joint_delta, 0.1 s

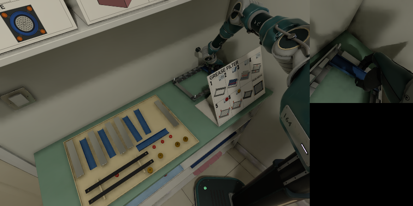R joints 45 86 -119 64 -94 45 -44, 84 -723 884, -2 2 -100, -81 -59 0, 30, tips 15 25 124, 23 69 125, 6 70 125, -10 43 56, -22 42 51. Torso joints 891. Base. Camera 399 218 1649, 8 -65 -76, -100 -5 -7

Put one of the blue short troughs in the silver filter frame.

R499500499504491494518485t501510498i499494499m500496499r500500500l500500500 B500500500
